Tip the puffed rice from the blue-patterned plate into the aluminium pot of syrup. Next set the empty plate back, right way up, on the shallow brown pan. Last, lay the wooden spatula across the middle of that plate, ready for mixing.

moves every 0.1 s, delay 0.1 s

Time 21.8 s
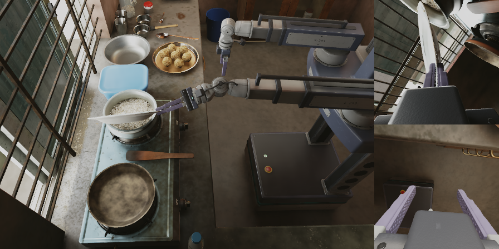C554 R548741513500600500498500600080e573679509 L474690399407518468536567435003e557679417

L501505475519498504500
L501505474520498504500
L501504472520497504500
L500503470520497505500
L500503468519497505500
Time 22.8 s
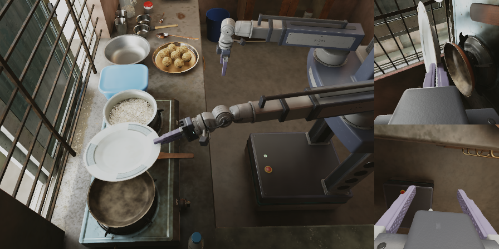C554 R548741513500600500498500600080e573679509 L473695367407527473529596496003e556679389

L497498452511493504500
L497497453505494503500
L497497460501494502500
L498497471
L499497485499498501500
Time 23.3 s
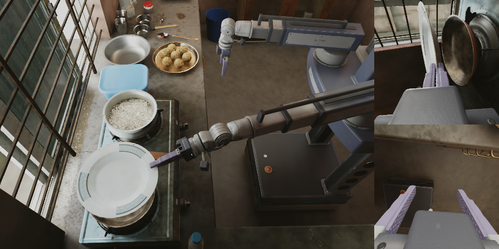C554 R548741512500600500498500600080e573679509 L471696347409527467525596509003e552679375

hold
hold
hold
hold
hold
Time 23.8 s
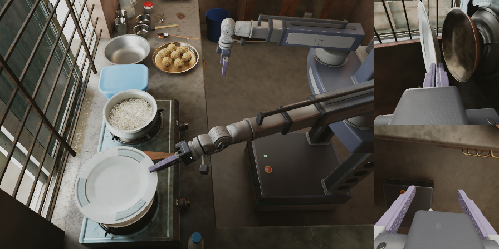C554 R548741512500600500498500600080e573679509 L471696345410527466525596509003e552679374

hold
L500497501
hold
hold
hold
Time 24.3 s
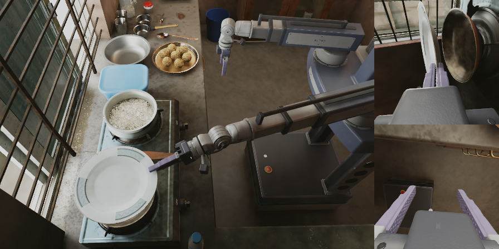C554 R548741512500600500498500600080e573679509 L471696345410527466525596509003e552679374

L502498501
L504498502
hold
L502497501
hold
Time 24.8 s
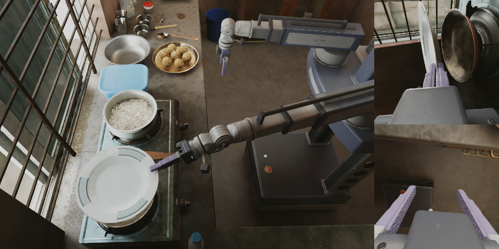C554 R548741513500600500498500600080e573679509 L472696346410527467525596509003e552679374

hold
R501501500 L501499500
R501507500e500508500 L501505500e501508500
R501516500e500516500 L501514500e500516500
R500524500e500522500 L500523500e500522500
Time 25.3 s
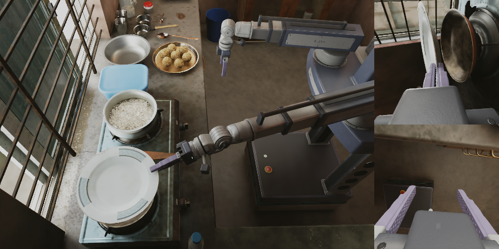C554 R548746512500600500498500600080e573682509 L472700346410527466525596509003e553682374

R500529500e500525500 L500528500e499525500
R500530500e500524500 L500528500e499524500
R501529500e500524500 L501526501e500524500
R501529500e500524500 L501524501e501524500
R500525500e500524500 L501519500e501524501
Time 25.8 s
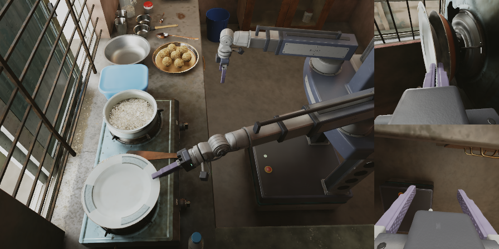C554 R548758512500600500498500600080e573694509 L472713346410528467527596509003e552694374

R500517500 L501511500
hold
hold
hold
L500498500500500500521
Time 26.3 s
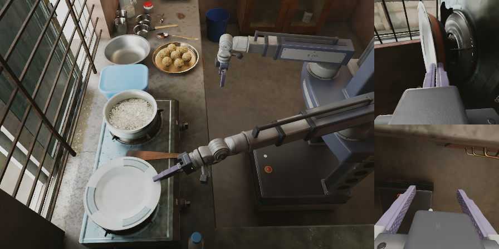C554 R548762512500600500498500600080e573699509 L472716346410527466525596509003e553699374

hold
hold
L501497500500500501500
hold
hold
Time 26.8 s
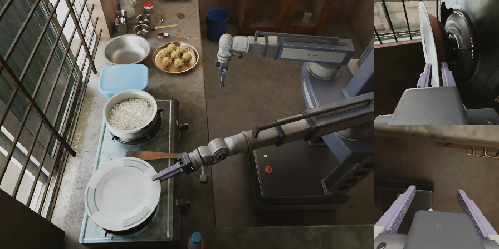C554 R548762512500600500498500600080e573699509 L472716346410527467525596509024e553699374

hold
hold
L503499501
L507499503
L513499506
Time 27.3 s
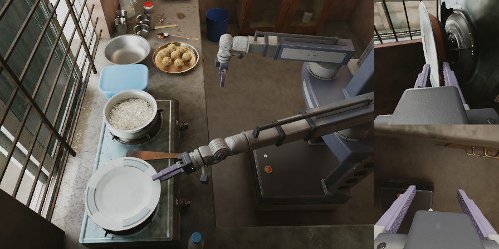C554 R548762512500600500498500600080e573699509 L473716346410527467525596509024e554699375

L519499508
L520499508
L517499506
L510499503
L505499501
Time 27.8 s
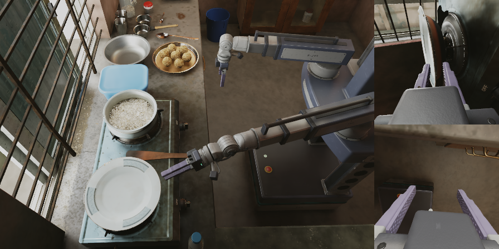C554 R548762512500600500498500600080e573699509 L481716350410526467525596509024e562699378

L501499500
hold
hold
hold
hold
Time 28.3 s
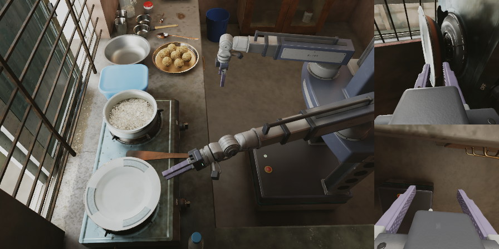C554 R548762512500600500498500600080e573699509 L481716350410526467525596509024e562699378

hold
hold
R500497501 L500497500
R500491501e500492501 L500492500e500492500
R500482500e500484500 L501483500e500484500
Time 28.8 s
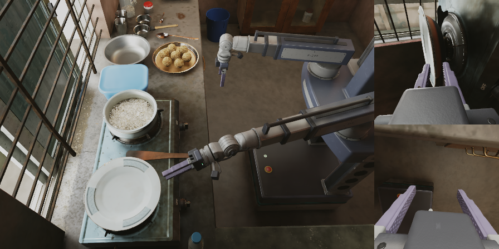C554 R548760513500600500498500600080e573698509 L481714349410527467525596509024e562698378

R501474500e500478500 L501475500e501478500
R501469500e500475500 L501469500e501475500
R500469500e500476500 L500469500e501476500
R500468500e500476500 L500470500e500476500
R500468500e500476500 L500472500e500476500
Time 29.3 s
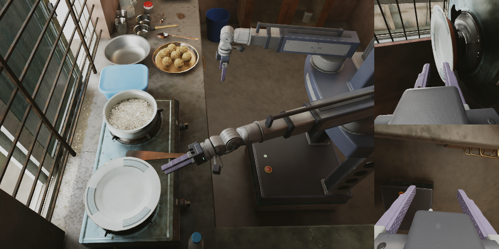C554 R548747512500600500498500600080e573686509 L481700349409525466524597508024e562686378

R500469500e500476500 L500473500e500476500
R500473500e500476500 L500477500e499476500
R500481500 L500485500
hold
hold
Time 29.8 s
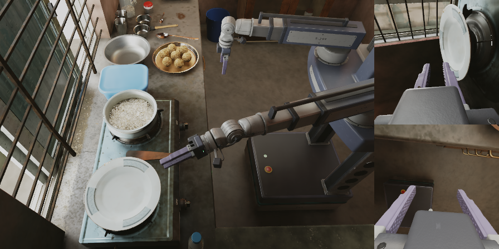C554 R548739512500600500498500600080e573676509 L481693349410527467525596509024e562676378

hold
L501503501504498499531
L502508501508496499500
L502513502512495497500
L503518502516494497500
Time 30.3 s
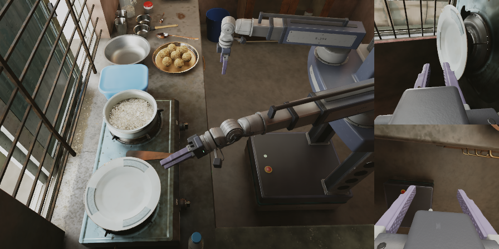C554 R548739512500600500498500600080e573676509 L482696350412531465526595519033e561676378

L503520504518492496500
L503521506518492496500
L503521508518492496500
L503520509518492496500
L503520510518492496500
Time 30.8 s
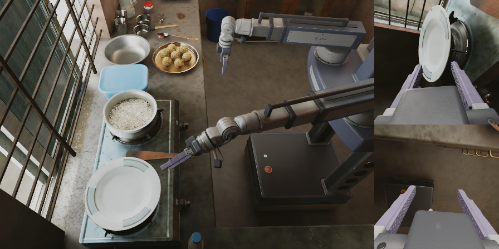C554 R548739512500600500498500600080e573676509 L483706353419548466527582550055e558676380

L503519512518493496500
L504519513519493496500
L504518515519492496500
L504517516518492496500
L503516518518493496500
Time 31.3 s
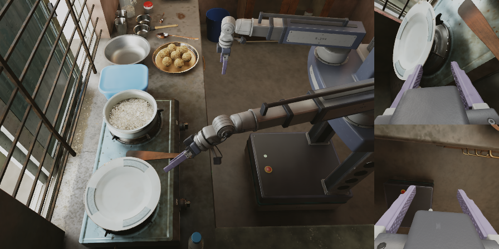C554 R548739512500600500498500600080e573676509 L485715359427562474523560577055e555676382

L504515520518493496500
L503514521518492496500
L503513522518492496500
L503512523519492496500
L503510523518493496500
